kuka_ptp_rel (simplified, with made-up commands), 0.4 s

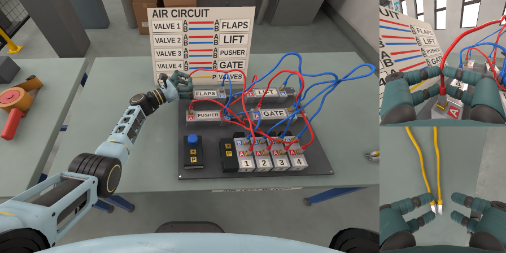R joints 8 62 10 59 52 -88 145, 359 -682 859, 0 -9 -100, -100 -6 1, 26, tips 19 -21 110, 19 21 109, -19 21 109, -19 -21 109. L joints 35 -3 -9 42 109 -54 -19, 647 -15 928, 51 -86 9, -86 -51 2, 1, tips 19 7 109, 19 -10 109, -19 -10 109, -19 11 109. Torso joints 724. Base. Head 0 57. Camera 119 -2 1411, 54 0 -84, 0 -100 0

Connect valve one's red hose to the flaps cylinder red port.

R: PTP_REL {A1 -0.58, A2 0.08, A3 0.45, A4 0.37, A5 0.16, A6 -0.02, A7 0.09}
R: GRIP(26.0)
L: PTP_REL {A1 -0.70, A2 0.26, A3 -0.45, A4 2.28, A5 -0.58, A6 0.65, A7 1.68}
L: GRIP(18.6)
L: SET_thumb({thumb_x 0.0, thumb_y 21.0, thumb_z 7.7})
L: SET_index({index_x 0.0, index_y -24.6, index_z 11.7})
L: SET_middle({middle_x 0.0, middle_y -22.9, middle_z 11.2})
L: SET_ring({ring_x 0.0, ring_y 22.6, ring_z 11.5})
